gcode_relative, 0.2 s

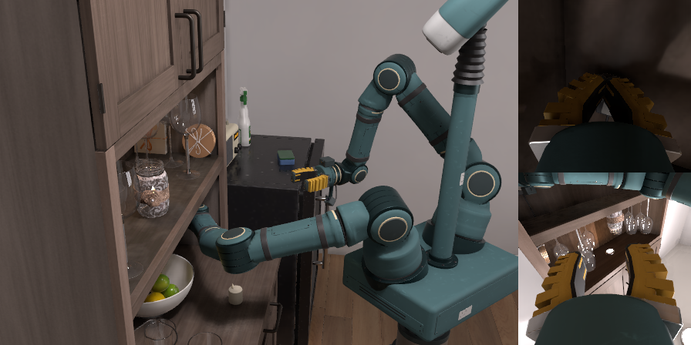R 406 151 290, 8 100 4, -100 8 0, 48. L 748 508 153, 85 52 -8, -52 85 0, 0. Camera -748 1125 970, 75 -53 -40, -58 -82 0

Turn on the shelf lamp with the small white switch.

T1 G91 G1 X0.0 Y0.0 Z0.0 A0.0 B0.0 C0.0 S46.2
T2 G91 G1 X-10.0 Y-5.5 Z1.0 A0.0 B0.0 C0.0 S0.1
